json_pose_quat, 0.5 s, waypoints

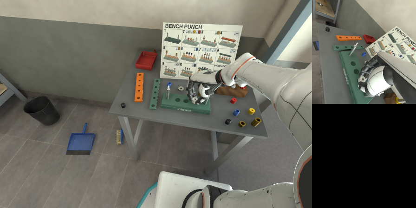R 515 70 57, 0 0 -100, 77 64 0, 15, tips 22 46 176, 34 82 178, 9 83 177, -15 61 80, -31 60 72. Base. Camera 15 171 597, 62 12 -78, 19 -98 0
{"arm": {"position": [0.515, 0.070, 0.057], "rotation": [0.002, 0.424, 0.906, -0.001], "gripper": 0.015, "thumb": [0.022, 0.046, 0.176], "index": [0.034, 0.082, 0.178], "middle": [0.009, 0.083, 0.177], "ring": [-0.015, 0.061, 0.080], "little": [-0.031, 0.060, 0.072]}, "base": [0.000, 0.000, 0.000]}

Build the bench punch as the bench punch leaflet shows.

{"arm": {"position": [0.514, 0.071, 0.054], "gripper": 0.000, "thumb": [0.023, 0.057, 0.173], "index": [0.033, 0.076, 0.176], "middle": [0.009, 0.078, 0.175], "ring": [-0.015, 0.061, 0.079]}}
